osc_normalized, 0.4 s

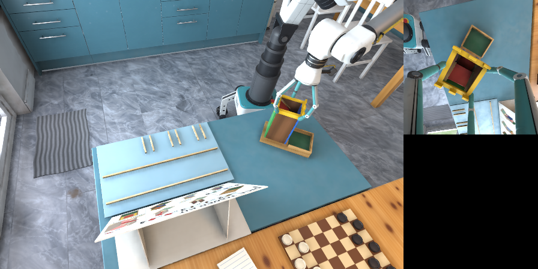R -161 -660 943, -1 -1 -100, -41 -91 1, 101, tips 0 -74 202, 40 26 199, -42 25 200. Base. Camera -571 -1272 1572, 9 62 -78, 100 -6 7

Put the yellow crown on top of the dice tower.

[-0.002, 0.003, -0.001, 0.000, 0.000, 0.000, -0.64, 0.000, -0.232, 0.010, 0.201, 0.224, 0.002, -0.198, 0.221, 0.002, 0.000, 0.000, 0.000]
